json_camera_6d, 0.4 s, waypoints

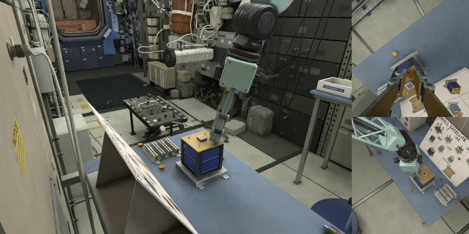R 129 50 736, -22 88 41, -21 37 -91, 25. Camera 1327, -1 -91 -42
{"arm": {"position": [0.129, 0.050, 0.736], "rotation": [0.953, 0.286, -0.099, -0.205, 0.372, -0.905], "gripper": 0.025}}

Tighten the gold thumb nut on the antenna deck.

{"arm": {"position": [0.129, 0.050, 0.735], "rotation": [0.924, 0.326, -0.198, -0.308, 0.333, -0.891], "gripper": 0.013}}
